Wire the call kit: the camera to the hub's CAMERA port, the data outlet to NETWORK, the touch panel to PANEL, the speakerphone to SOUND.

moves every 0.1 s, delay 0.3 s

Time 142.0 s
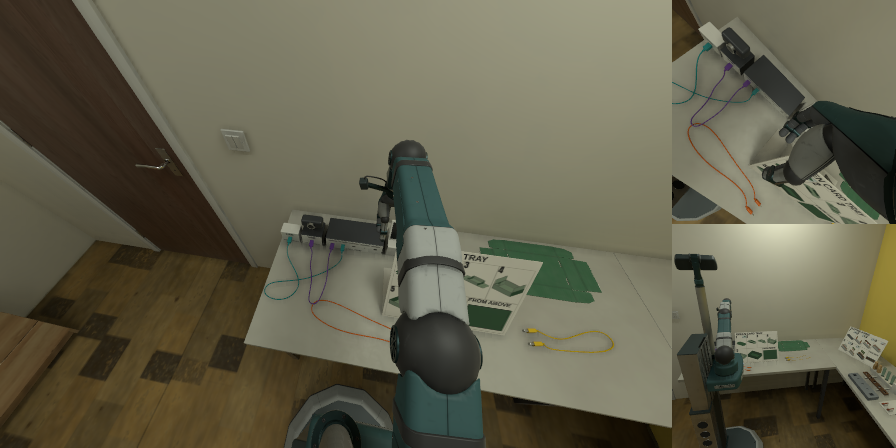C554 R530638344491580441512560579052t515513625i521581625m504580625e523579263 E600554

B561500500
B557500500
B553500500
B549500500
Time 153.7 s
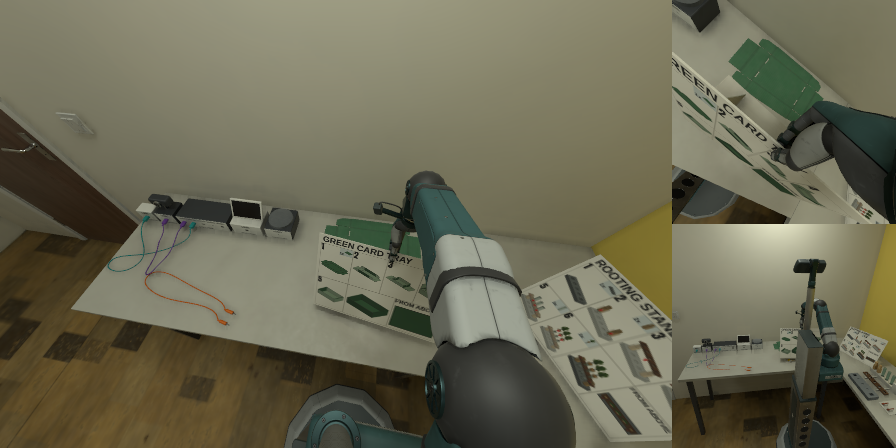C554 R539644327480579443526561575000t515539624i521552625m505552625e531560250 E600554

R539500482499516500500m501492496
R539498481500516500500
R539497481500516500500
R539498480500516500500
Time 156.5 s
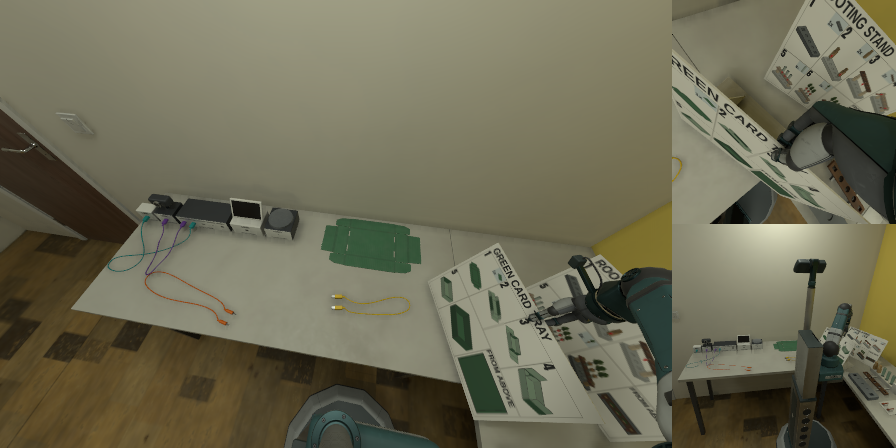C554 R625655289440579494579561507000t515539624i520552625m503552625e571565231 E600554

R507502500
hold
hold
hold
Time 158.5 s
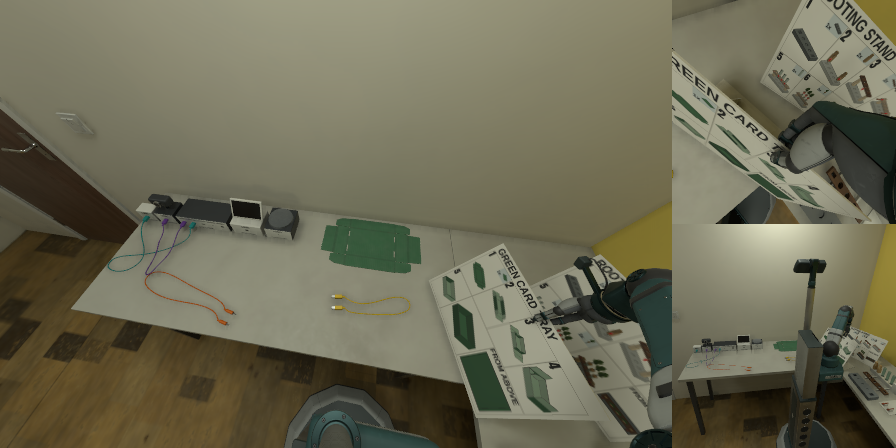C554 R630657290440580494579561508007t514535624i520557625m504557625e575570233 E600554

Ri501502501
Ri500499501m500501501
hold
hold
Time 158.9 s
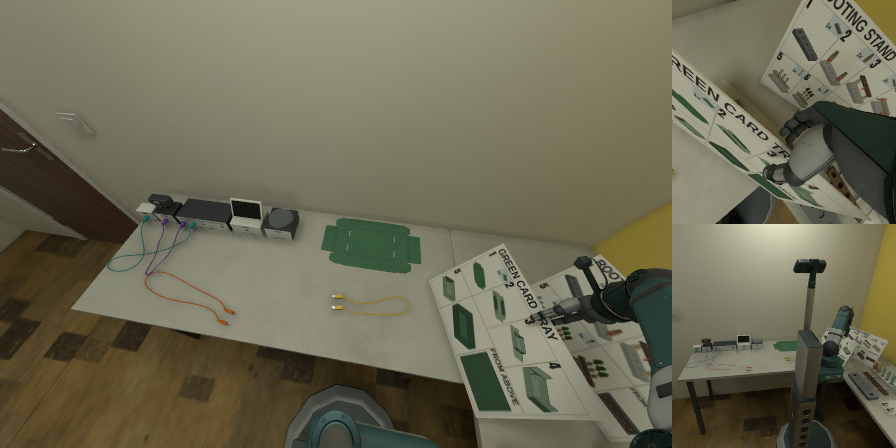C554 R630657290440580494579561507052t515514624i521582624m504580625e575570233 E600554

R502495500
R504487500
R506478499
R506472499
R503473499500499500500
R500479500
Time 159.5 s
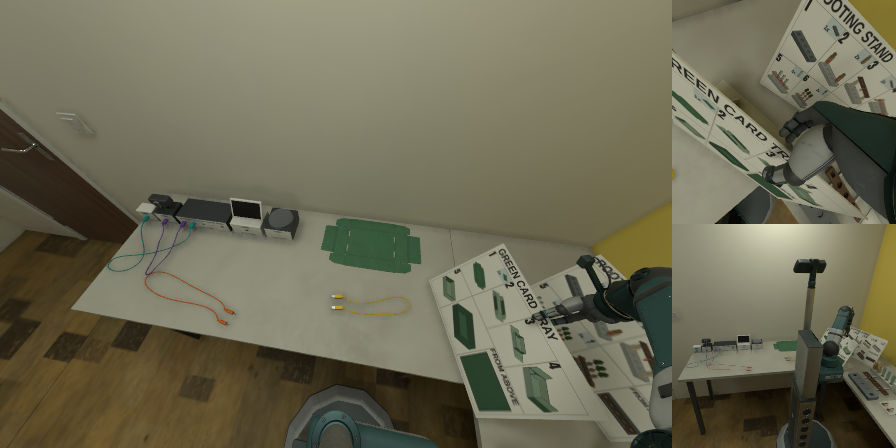C554 R631655290440580494579561507052t515513624i521581625m504580626e575570232 E600554

R499488500
R499495500500500500500
hold
hold
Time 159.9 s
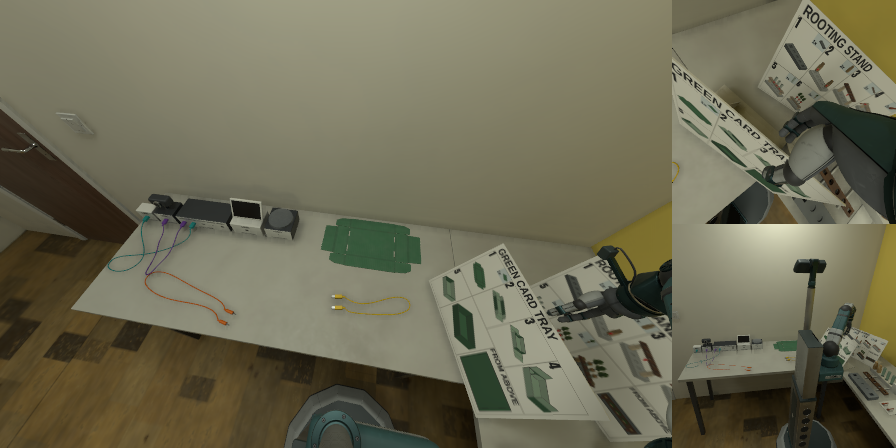C554 R633645290440580494579560508052t515513624i521581625m504580626e574568231 E600554

Rt507507501i500501500m500494500
Rt505515501m499492502
Rt503514501m500484495
Rt501515500m500484495
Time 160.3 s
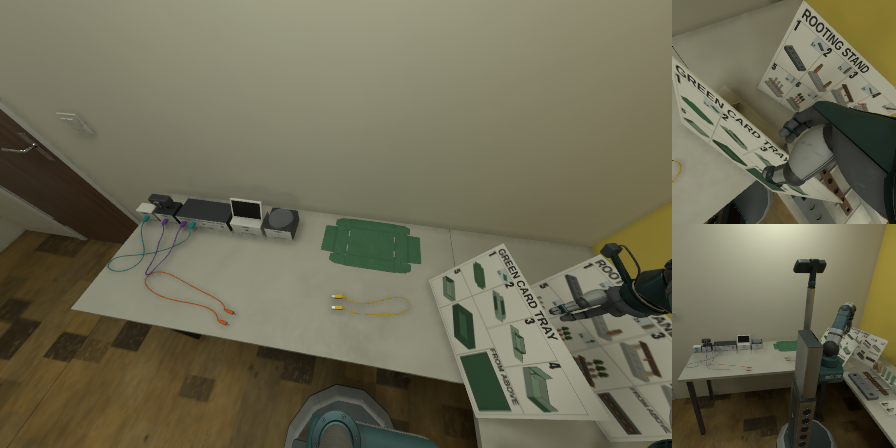C554 R632643290440580494579560508052t516514624i521581625m504580626e574567231 E600554

Rt501514499m501485494
Rm501486492
Rt501505500m501486492
Rm500487491
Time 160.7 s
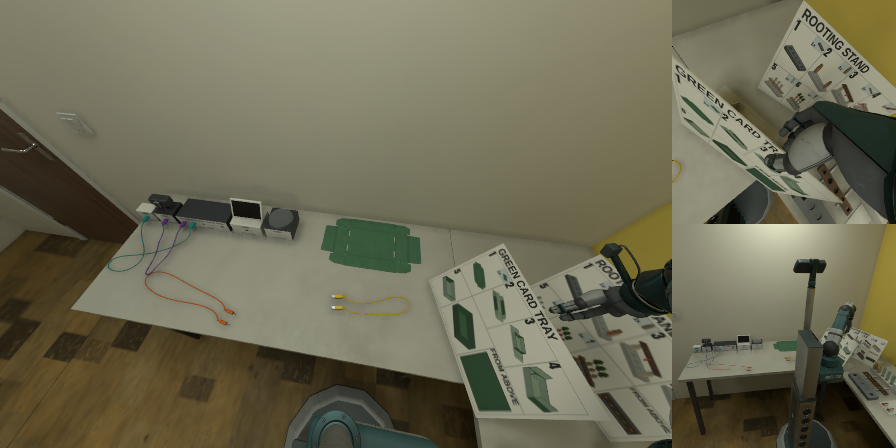C554 R632643290440580494579560508026t520531625i521581625m504562622e574568231 E600554

Rm500488490
Rm500489490
Rm500490489
Rm500491489
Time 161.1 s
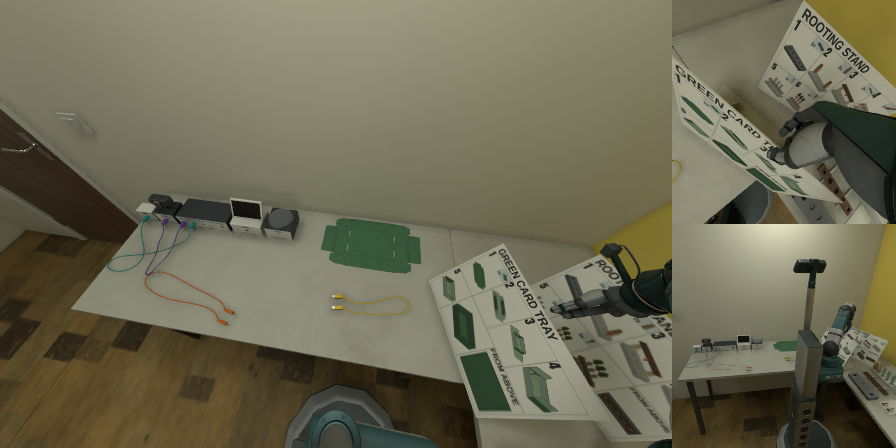C554 R632643290440580494579560508010t521538625i521581625m505545611e574568231 E600554

Rt500493500m500497493
Rt502487500m500494489
Rt502485500m500495489
Rt501482500m500496490
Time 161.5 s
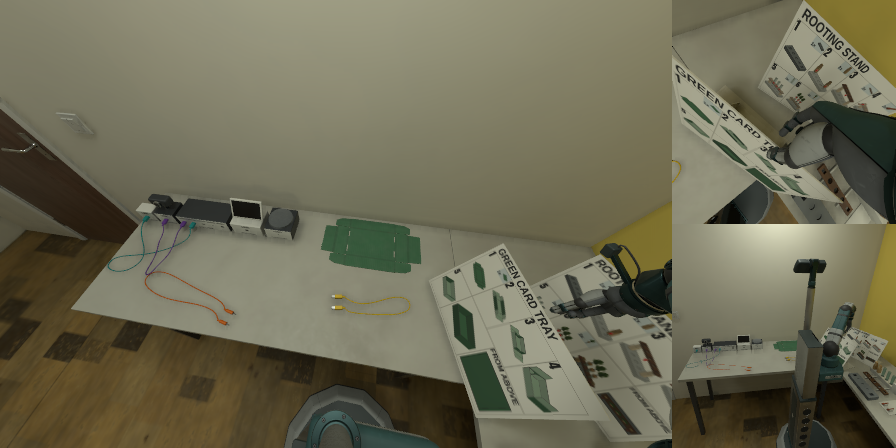C554 R632643290440580494579560508004t522538625i521581625m505532597e574568231 E600554

Rt499483499m500499493
Rm500501494
Rm500501495
Rm500502495
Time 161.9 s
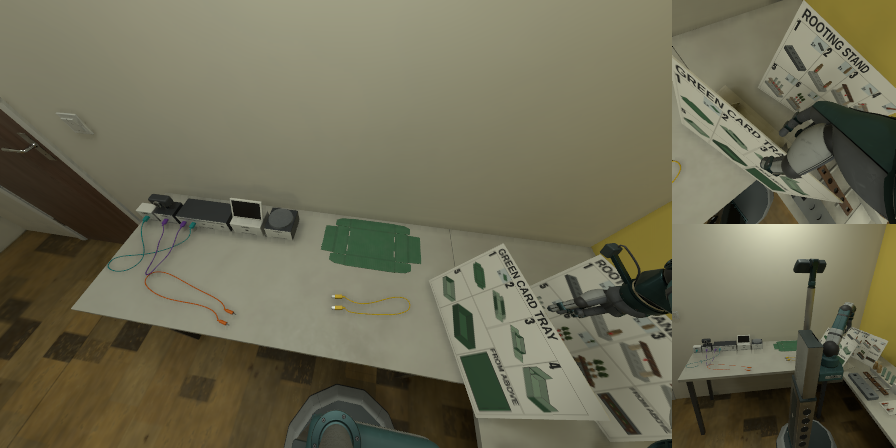C554 R632643290440580494579560508020t523519625i521581625m505527585e574568231 E600554

Rm500502495
Rm500502495
Rm500502496
Rm500503496
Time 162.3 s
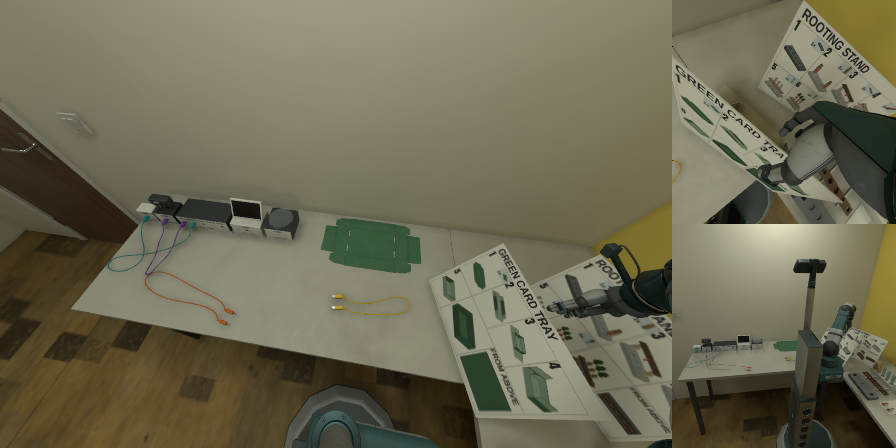C554 R632643290440580494579560508030t522510624i521581625m505529578e574568231 E600554

Rm500503496
R498500500m500504495
R490496503501500499500m500504495
R478491507502500498500m500504495
R464484511502501497500m500504496
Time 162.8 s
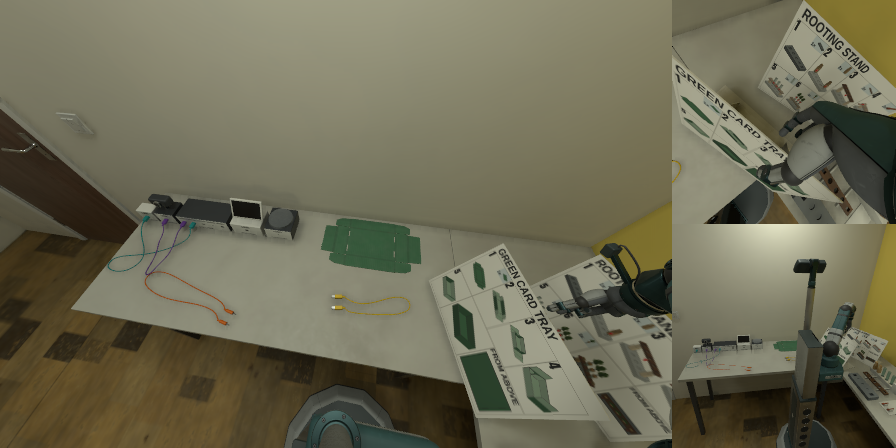C554 R632643290440580494579560508032t522510624i521581625m505534571e574568231 E600554

R453481514503501497500
R448478513504500497500
R447479510504500497500
R448485510504500498500
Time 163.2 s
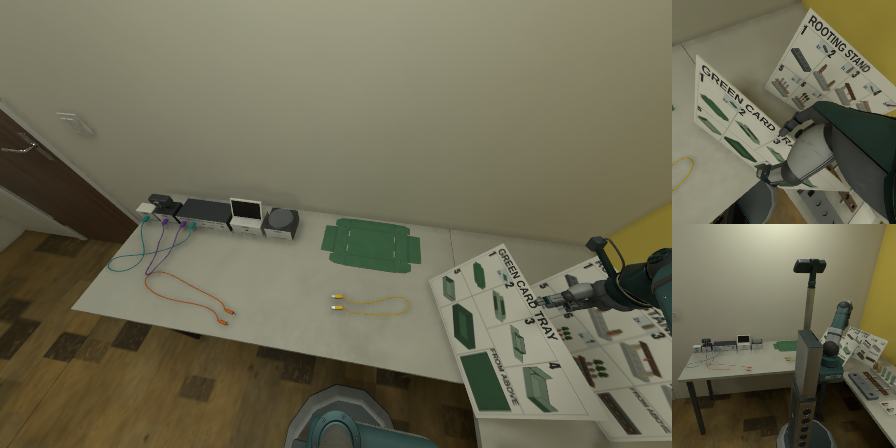C554 R622639294442581496581558509035t522510624i521581625m505539564e568561230 E600554

R449495513504500498500
R450508518504499498500
R451518520504498498500
R451522520505497499500
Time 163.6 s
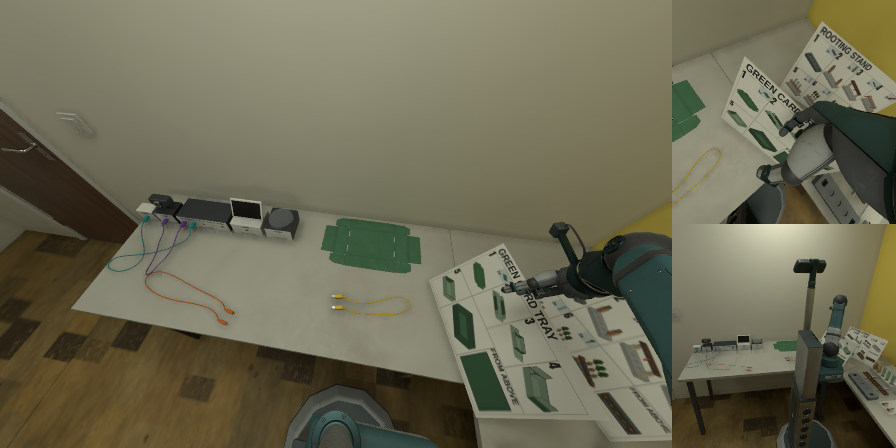C554 R601633299446584501583554513035t522510624i521581625m505540564e553548225 E600554

R449522518505498499500
R446522516505498499500
R445523514505498500500
R446522512506497500500
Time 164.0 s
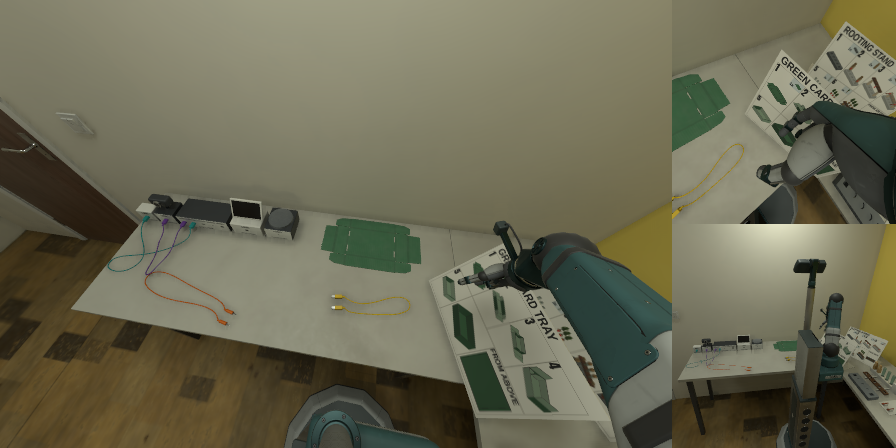C554 R581640306448585505584551519035t522510624i521581625m505540564e544544225 E600554

R446521510506497500500
R445522506506498501500
R444523504506498501500
R447526503505497501500
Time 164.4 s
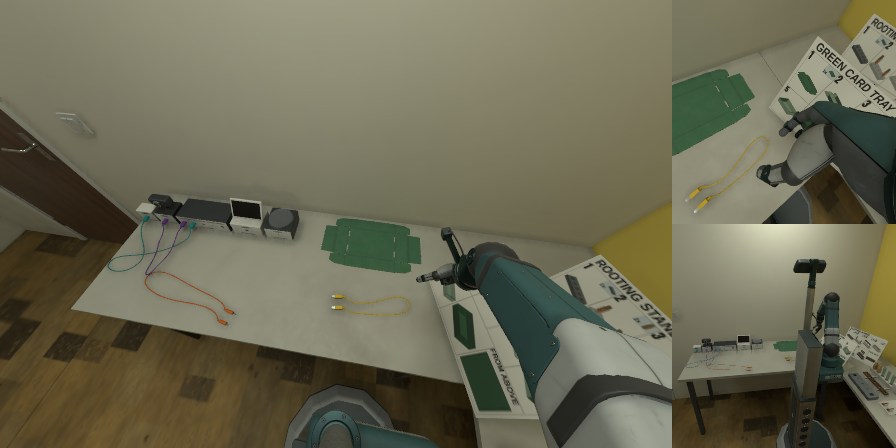C554 R559649312448585510584549526035t522510624i521581625m505540564e537543227 E600554

R451529503505497502500
R458536507505498502500
R463542510504499502500
R466545510504499502500
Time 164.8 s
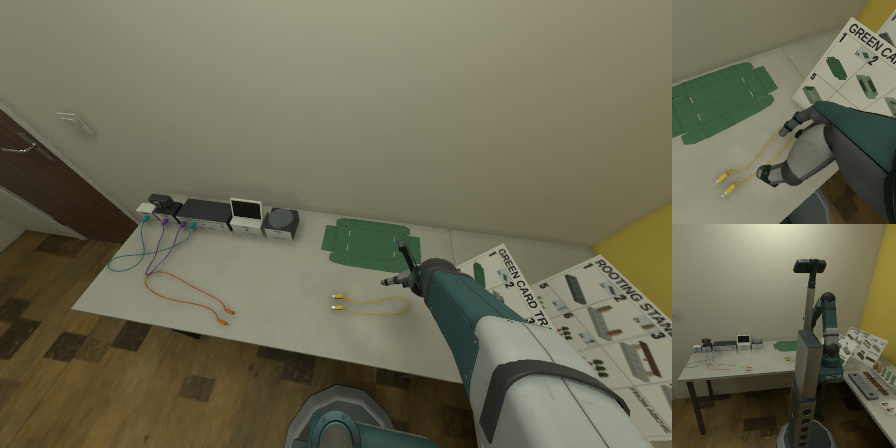C554 R537659314446583514582548532035t522510624i521581625m505540564e530543229 E600554

R466546509504499502500
R466545509504498502500
R466545510504498502500
R466544509504499503500
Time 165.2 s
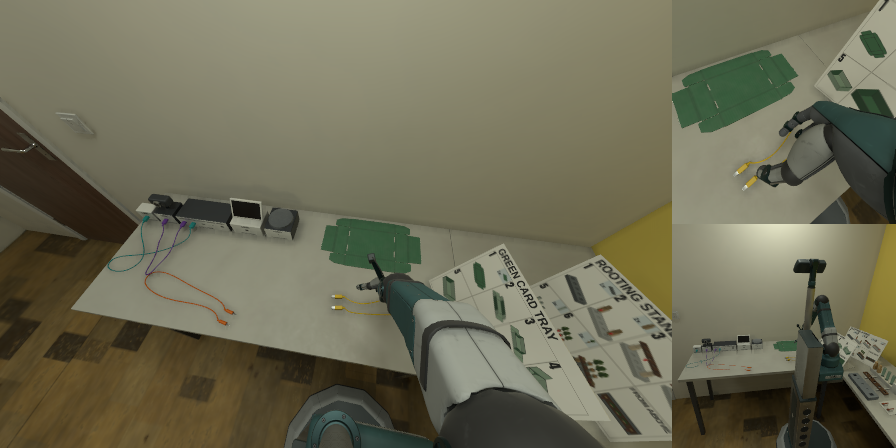C554 R522676317443581517580548537035t522510624i521581625m505540564e525549239 E600554

R467542506504499503500
R470536498503497502500
R474528490501496501500
R481520488501496500500
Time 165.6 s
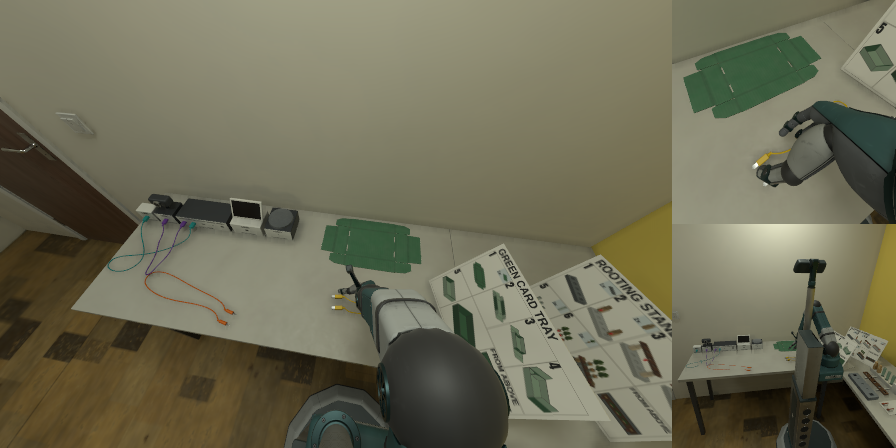C554 R508694321440578520577549541035t522510624i521581625m505540564e520562252 E600554

R486513489501497500500
R493507494
hold
hold
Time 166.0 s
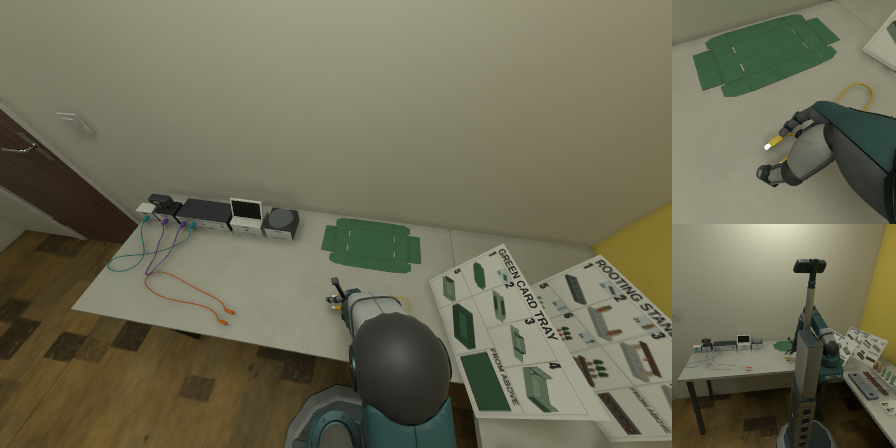C554 R499705318439577518574549546035t522510624i521581625m505540564e514570258 E600554

hold
R496503495499499500500
R493507491
R493511490499499500500
R495513493500499500500
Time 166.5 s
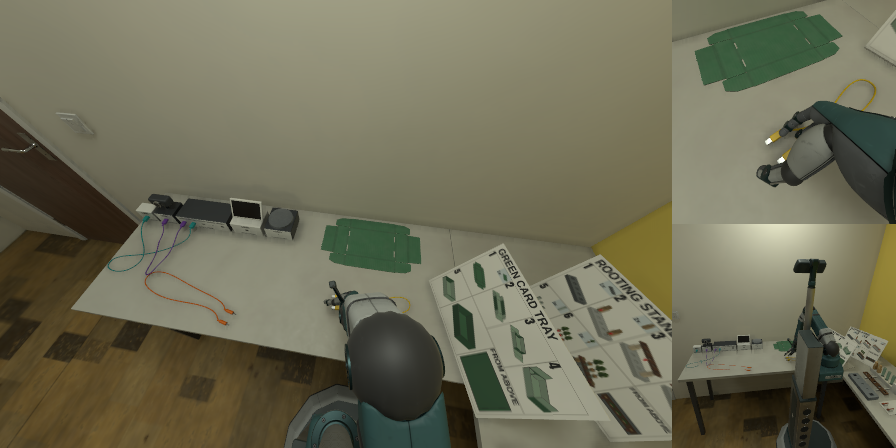C554 R498706317438577518574549547035t522510624i521581625m505540564e513571258 E600554

R497513500
R498511507
R499507514
R499502520
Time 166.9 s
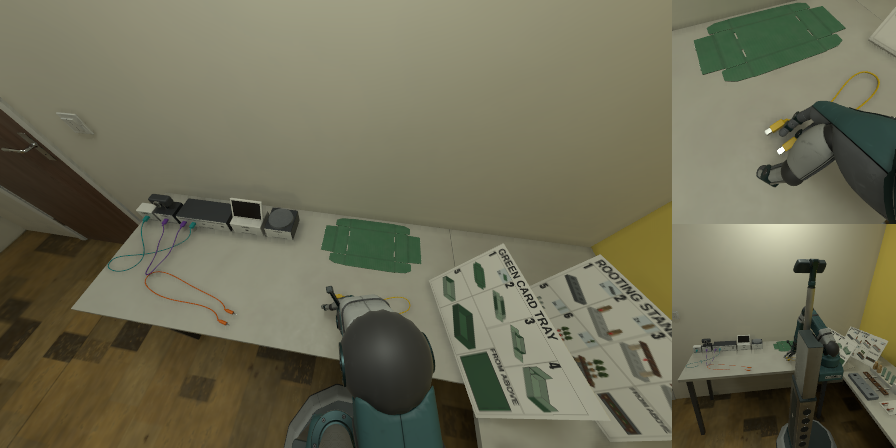C554 R495710313438577516573549547035t522510624i521581625m505540564e511574259 E600554

R502500523500501500500
R505500524500502500500i500502500
R506499523
R506497520500501500500i500502501
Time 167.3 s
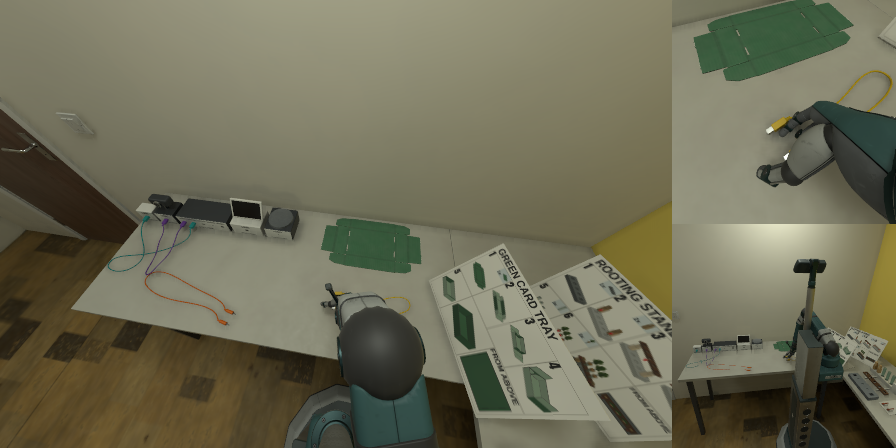C554 R494713318438577516573549548035t522510624i521581625m505540564e511578262 E600554

R503489513500501500500i500503501
R504482504502500500500i500501500
R514482499509498498500i500499500
R527488497517496496500
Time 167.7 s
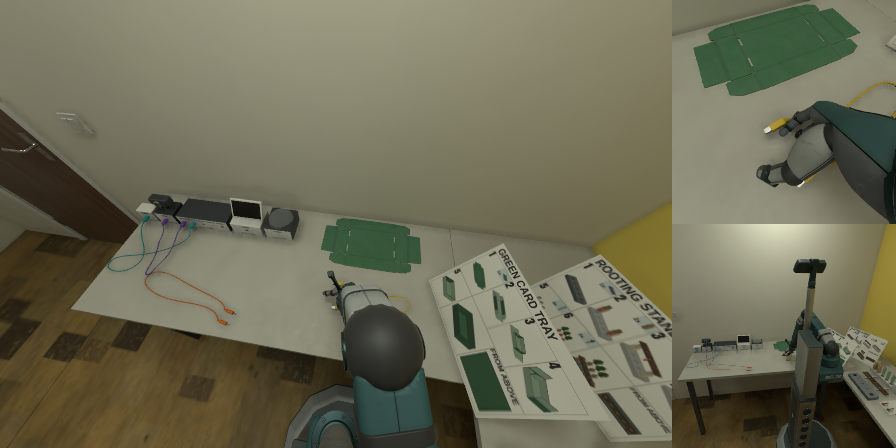C554 R496713328438577517574549546036t522510624i521582625m505540564e512581263 E600554

R536494498522495493500i500499500
R536499499525494490500
R524506498526492489500
R511511496525491488500
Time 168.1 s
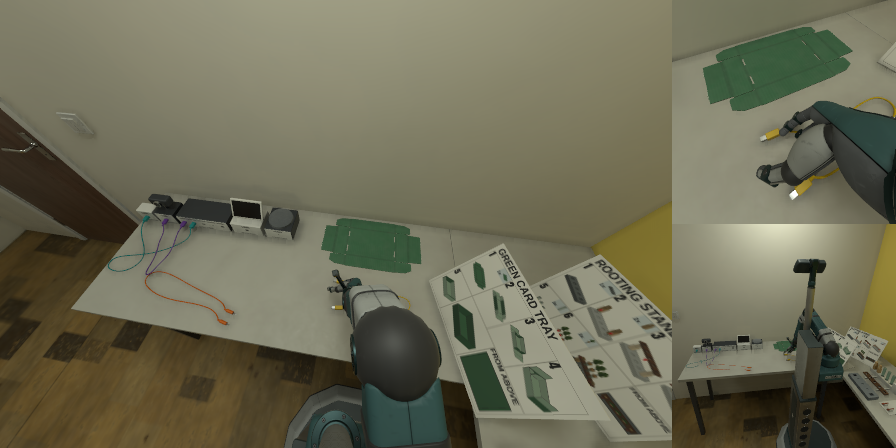C554 R502706329440576525574541553036t522510624i521583626m505540564e515576261 E600554

R504512496523491488500
R502511496519493489500
R501507498512496494500
R500504499505499498500
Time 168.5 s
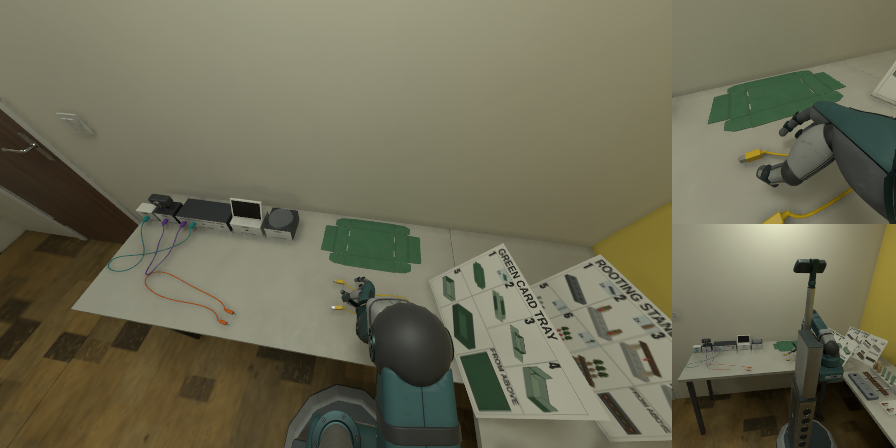C554 R512708329447572544571509570036t522510624i521582626m505540564e521583265 E600554

hold
hold
Rt500509501
Rt499522501
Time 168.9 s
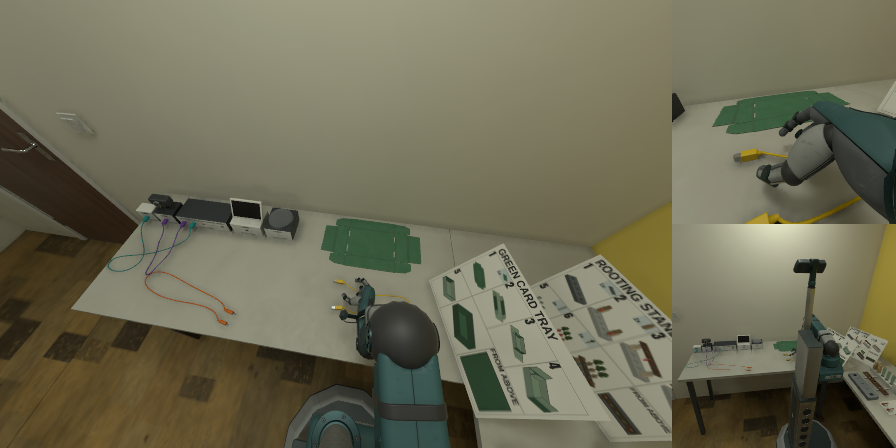C554 R513710329451569554566489574036t522510624i521582626m505540564e521592268 E600554

hold
Rt500520500
hold
hold
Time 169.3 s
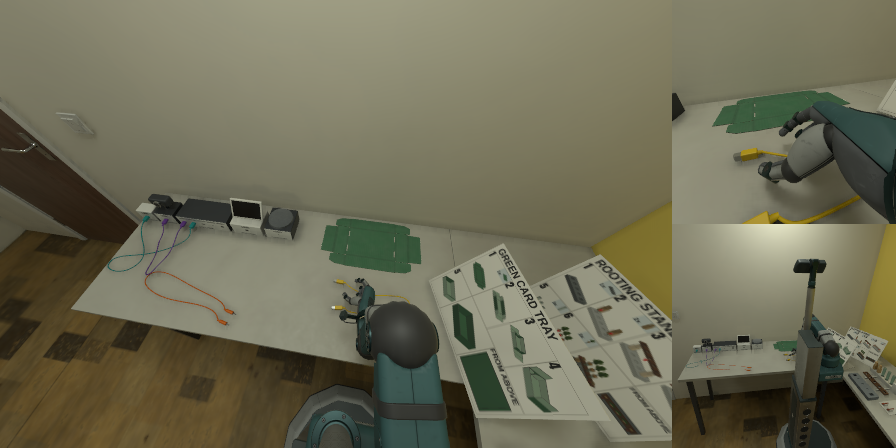C554 R513711329451569554566489574027t522519625i521582626m505540564e521592268 E600554

hold
hold
hold
R494499503500498499500
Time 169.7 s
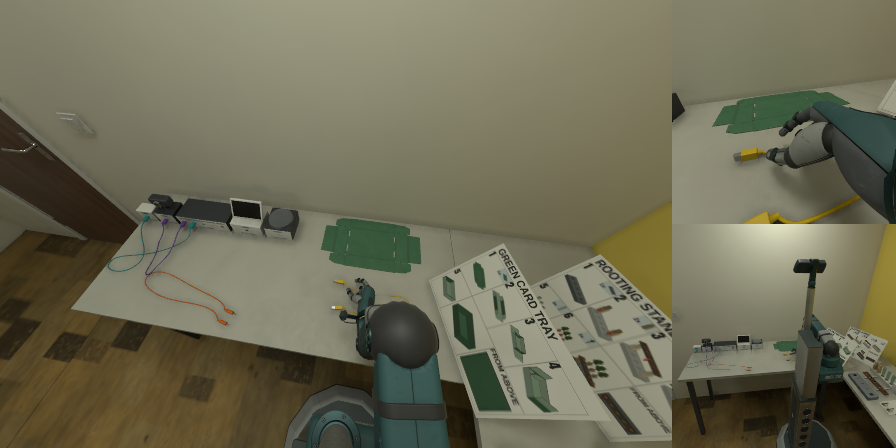C554 R513711329451569554566489574008t522538625i521582626m505540564e521592268 E600554

R488499506500497499500
R481500511499495498500
R478502513499494498500
R481505511499495498500
R488509506
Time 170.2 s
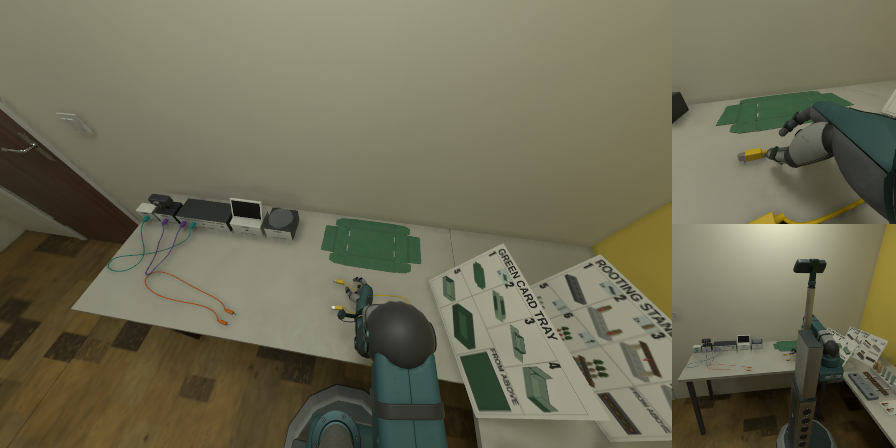C554 R511710330451569553564488576007t522538625i521582626m505540564e520592268 E600554

R494512502
R498513500
R500511500
R501508499
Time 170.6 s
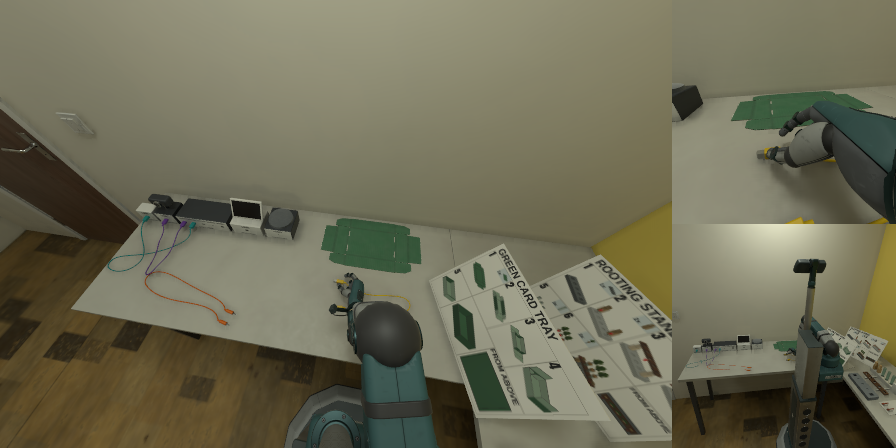C554 R504713334449571549559488580007t522538625i521582626m505540564e516594268 E600554

R501504500
hold
R500501500t498499500
Rt497496500
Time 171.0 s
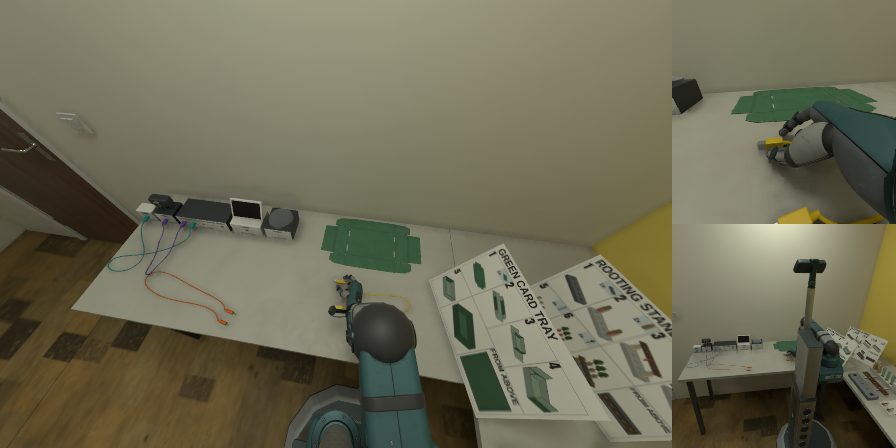C554 R503717334449571549559488580007t522538625i521582626m505540564e516599269 E600554

Rt499501499i500493500
Rt502501499i501495501
Rt504503499i502488499
Rt505520491i501488498
Rt501519492i500488498
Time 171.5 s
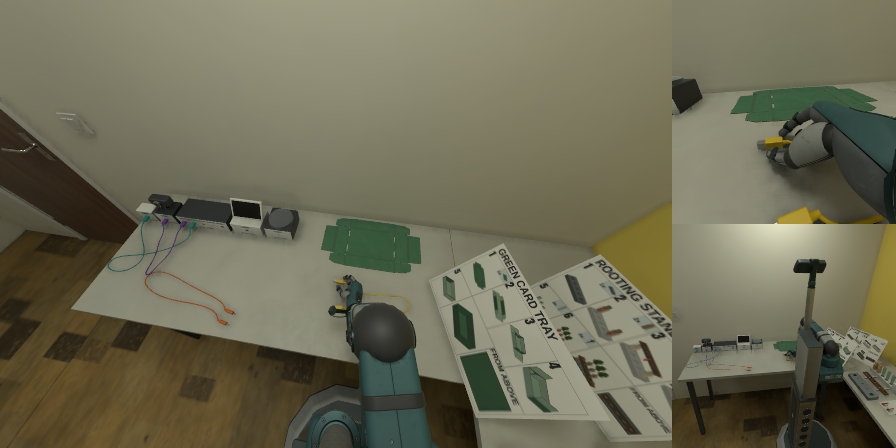C554 R503717334449571549559488580006t522538624i521579626m505540564e516599269 E600554

Rt499517492i499490498
Rt496520489
Rt496520488
Rt498520487
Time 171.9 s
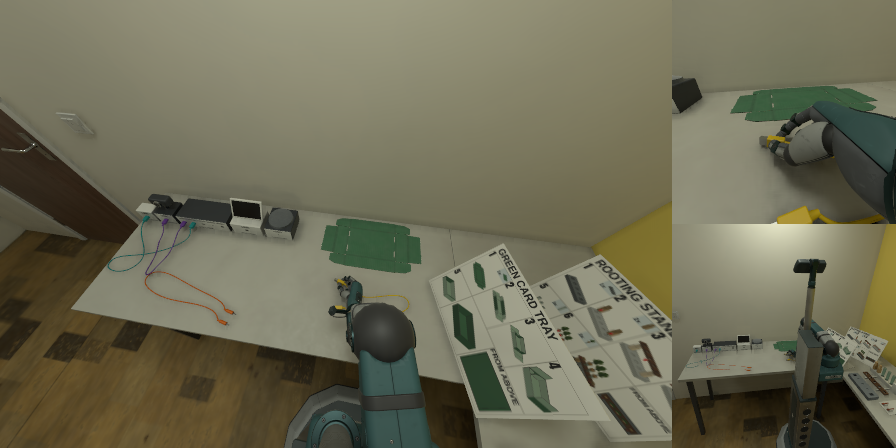C554 R503718334449571549559488580000t526549621i523572626m505540564e516599269 E600554

Rt500519487i500486497
hold
Rt502513492
hold
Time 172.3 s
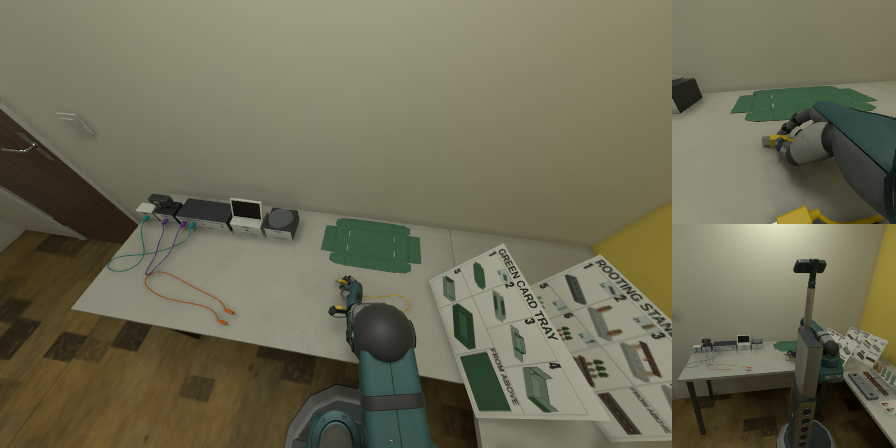C554 R503718334449571549559488580000t522556617i523575626m505540564e516599269 E600554

hold
hold
hold
hold
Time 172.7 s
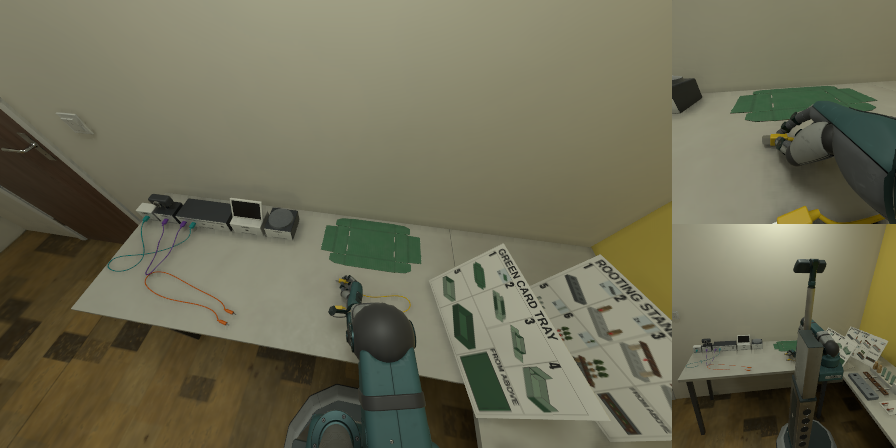C554 R503718334449571549559488580000t522556616i524576626m505540564e516599269 E600554

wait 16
Rt502501500
Rt503501501
Rt502503500
Rt500507498
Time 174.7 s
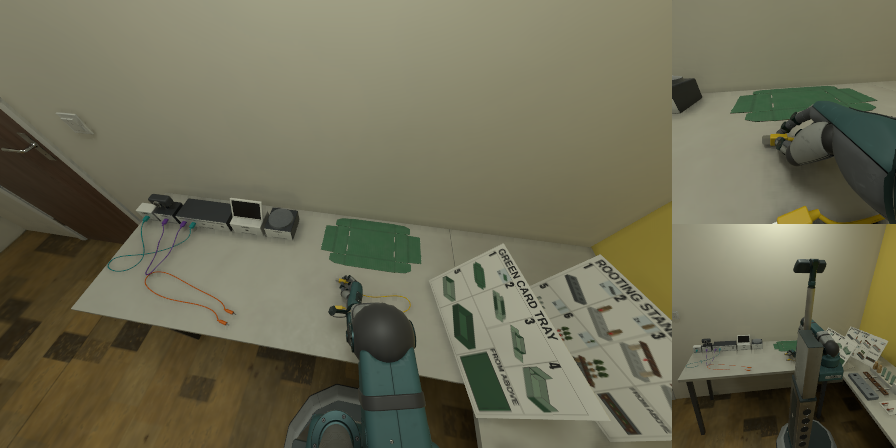C554 R503718334449571549559488580000t522556617i524576626m505540564e516599269 E600554

Rt501512495
Rt501515492
hold
hold
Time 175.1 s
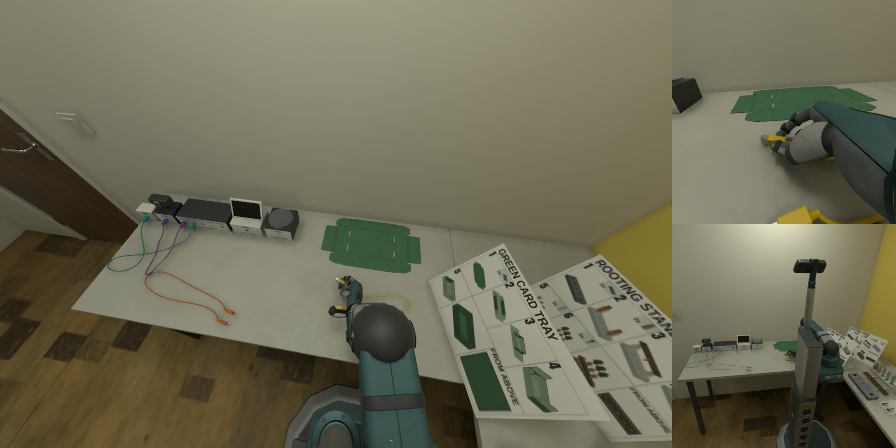C554 R503718334449571549559488580000t523550621i524573626m505540564e516599269 E600554

hold
hold
Rt506484506i500499500
Rt505478507
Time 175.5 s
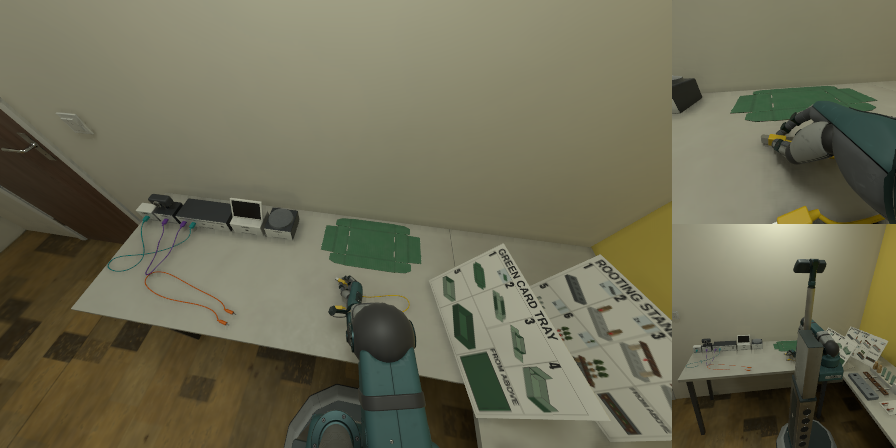C554 R503718334449571549559488580000t523553620i524574626m505540564e516599269 E600554

Rt505476506
Rt503488502i500501500
Rt499502499
Rt497508498
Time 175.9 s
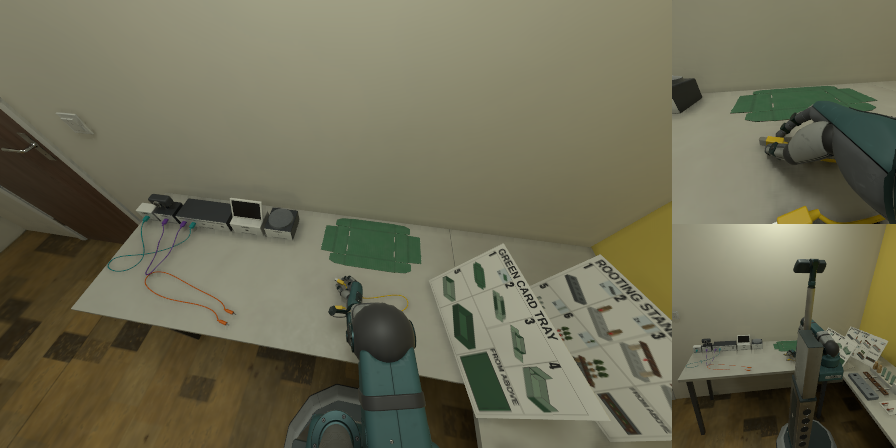C554 R503718334449571549559488580004t528537626i524573626m505540564e516599269 E600554

Rt496507498
hold
hold
hold
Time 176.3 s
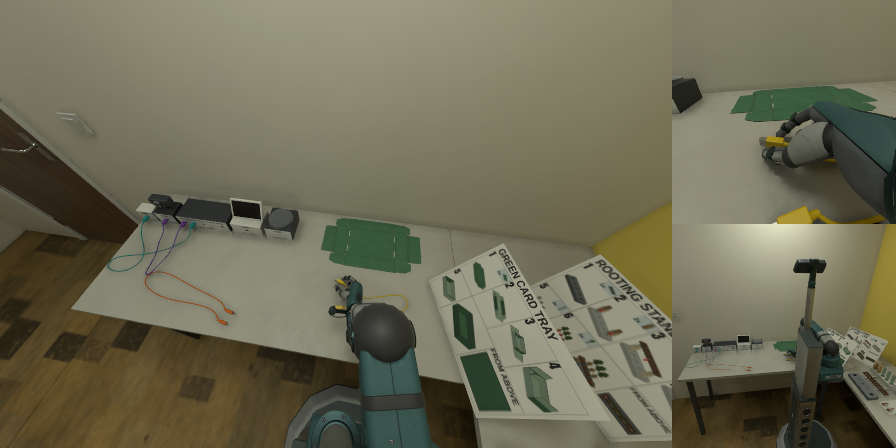C554 R503718334449571549559488580006t527536625i524574626m505540564e516599269 E600554

Rt501514495i498495501
Ri498489498
Ri499489498
Rt500508496i499489497
Rt501512494i500489497
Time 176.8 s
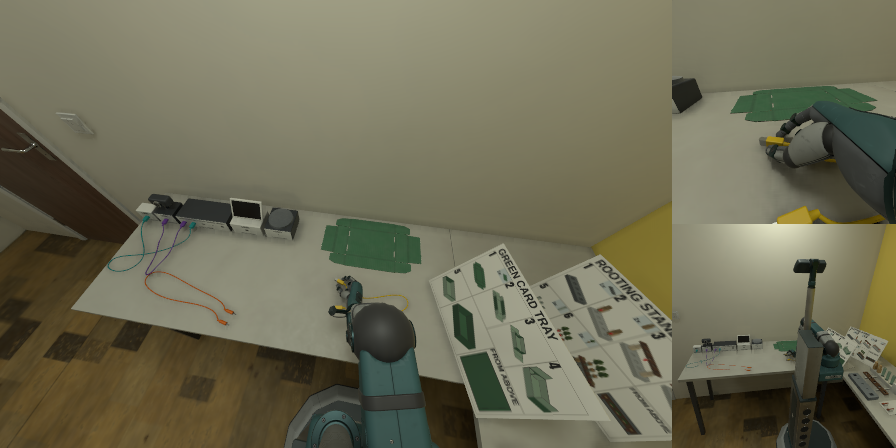C554 R503718334449571549559488580000t526544622i523572627m505540564e516599269 E600554

Rt501515492
Rt501519490
Rt501518490
Rt501518490i499487497
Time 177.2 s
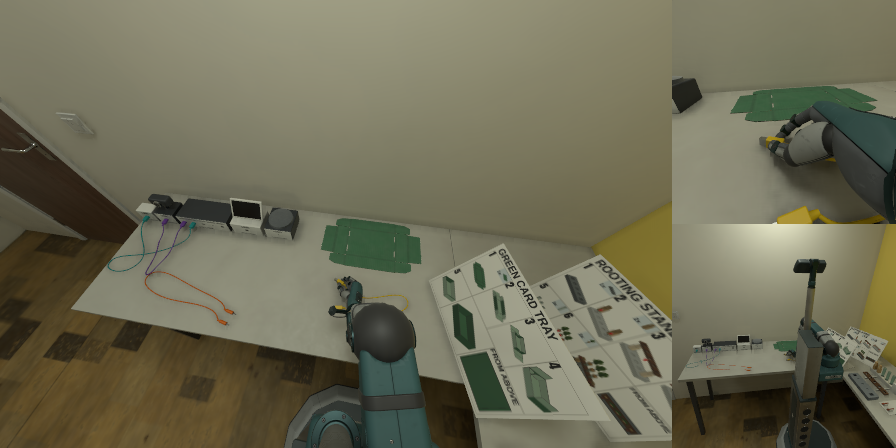C554 R503718334449571549559488580000t527548621i523569626m505540564e516599269 E600554

hold
hold
hold
hold
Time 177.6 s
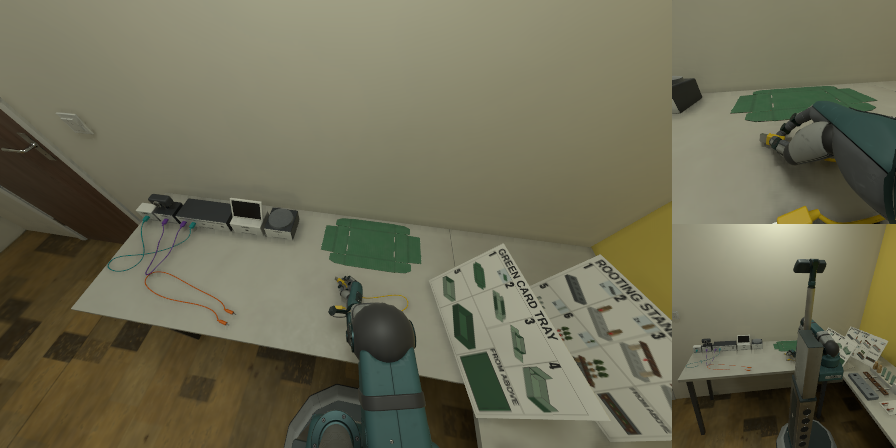C554 R503718334449571549559488580000t529553619i523573626m505540564e516599269 E600554

hold
hold
hold
hold
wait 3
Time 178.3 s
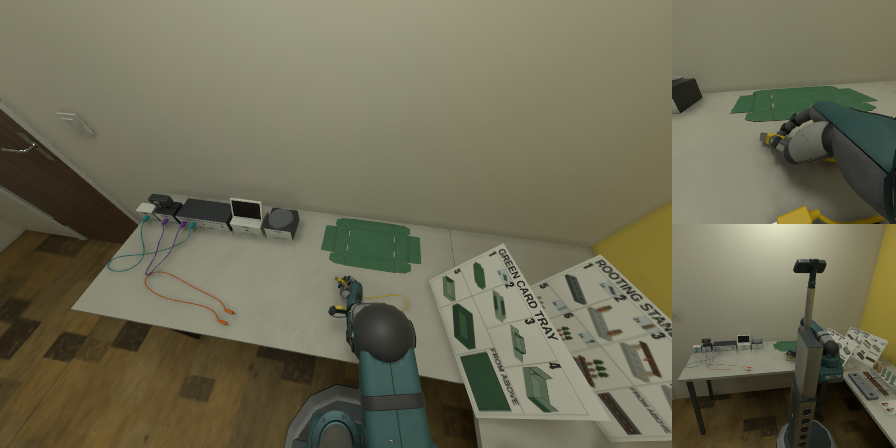C554 R503718334449571549559488580000t530553618i523573626m505540564e516599269 E600554

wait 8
R500494500
R499489500500500501500
R499486500498503506500
R499487500496507512500
R500491500494512519500
R499495500492515524500
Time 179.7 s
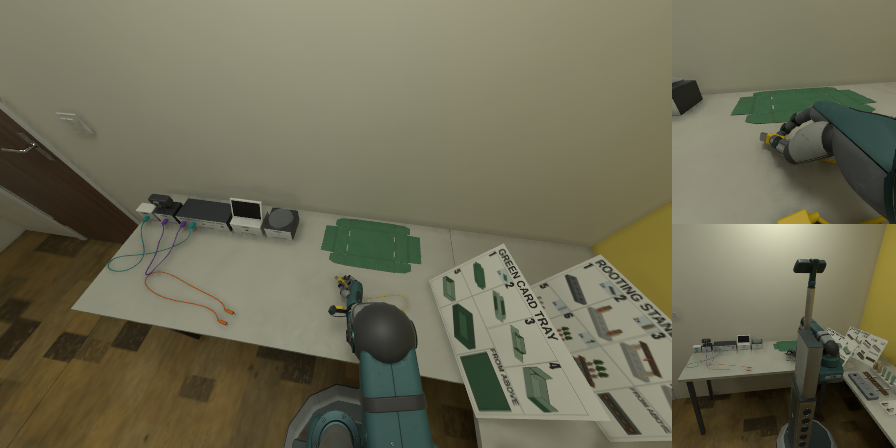C554 R503716334449571549559488580000t530553618i523573626m505540564e516597269 E600554

R498496500491517526500
R498495501490518526500
R497495501490518525500
R496494502490519525500
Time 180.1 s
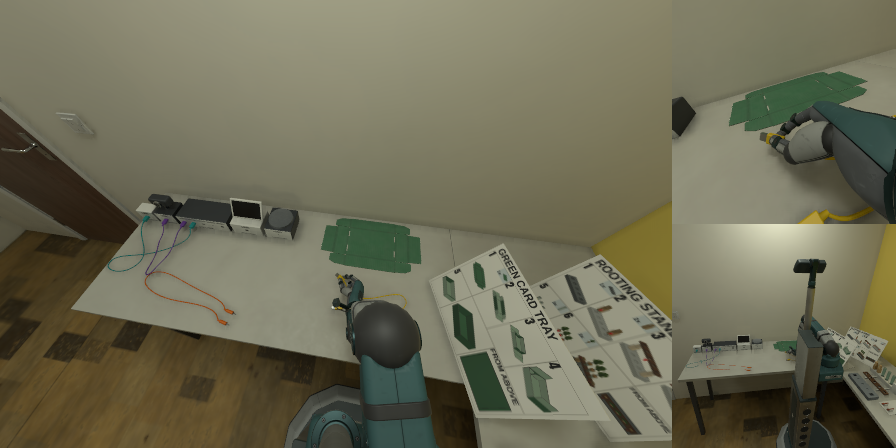C554 R502712334440561552571510570000t530553618i523573626m505540564e515592268 E600554

R496493503490520525500
R496492503490521524500
R496491503490521523500
R496491504490522523500
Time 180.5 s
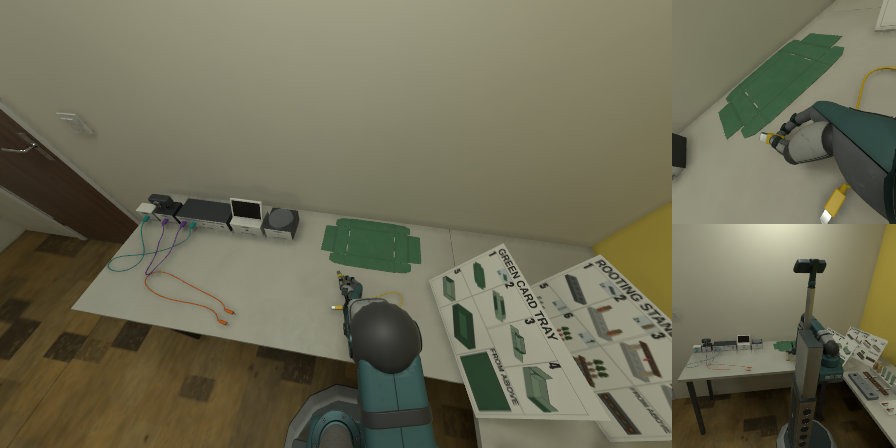C554 R501709335435546561576546546000t530553618i523573626m505540564e514588266 E600554

R496489506489522522500
R495489507489522520500
R496489507491519516500
R497492505494514512500
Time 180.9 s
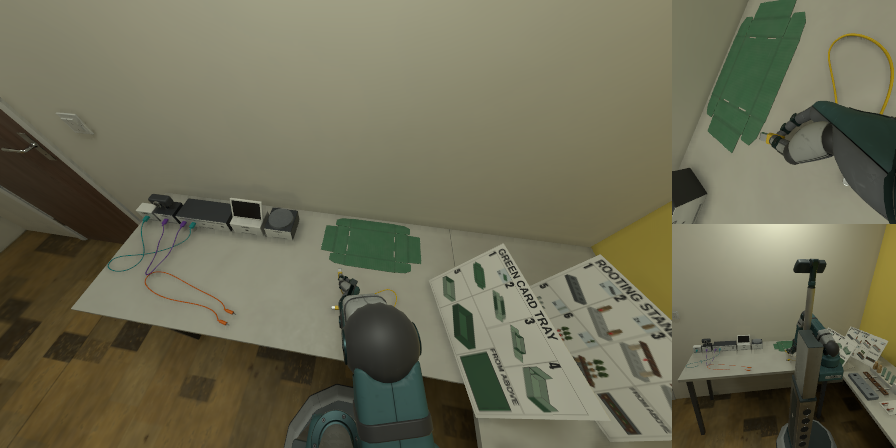C554 R499705337444533576562578512000t530554618i523573626m505540564e511582264 E600554

R499495503497508506500
hold
hold
hold
